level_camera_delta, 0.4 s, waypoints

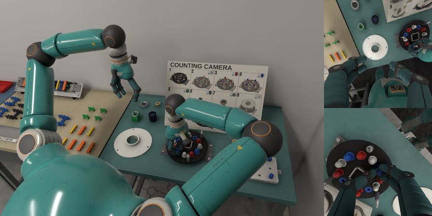R -3 736 600, 0 100 1, -89 0 -46, 3, tips 0 -11 145, 12 11 146, -12 7 146. L -179 528 702, 0 100 0, 82 0 -57, 52, tips 0 35 146, 12 -34 147, -12 -34 147. Base. Camera 789, -6 65 76, 100 9 0

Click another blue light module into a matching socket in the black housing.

R500496501499499500497t500507497i500493497m500496499 L500500500500500500499t500500500i500500500m500500500 B500501500
